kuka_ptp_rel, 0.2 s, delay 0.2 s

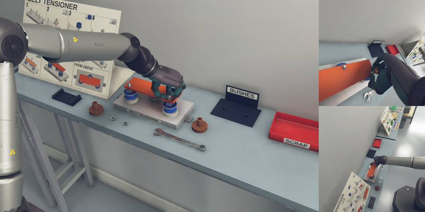R joints -15 29 -20 90 -27 39 63, 621 -72 962, 0 0 -100, 69 -73 0, 5, tips 13 33 106, 18 61 109, 7 45 63, -10 42 56, -22 41 51. Torso joints 607. Base. Camera -100 -523 1641, 64 43 -64, 52 -85 -6

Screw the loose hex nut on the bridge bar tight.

PTP_REL {A1 0.01, A2 -0.04, A3 -0.03, A4 0.03, A5 0.05, A6 -0.01, A7 -0.07}
GRIP(9.1)
SET_thumb({thumb_x 0.9, thumb_y 0.4, thumb_z 0.5})
SET_index({index_x -1.0, index_y -0.6, index_z -0.6})
SET_middle({middle_x -0.5, middle_y -0.4, middle_z 3.5})
SET_ring({ring_x 0.0, ring_y -0.2, ring_z 1.7})
SET_little({little_x -0.4, little_y 0.2, little_z 1.2})
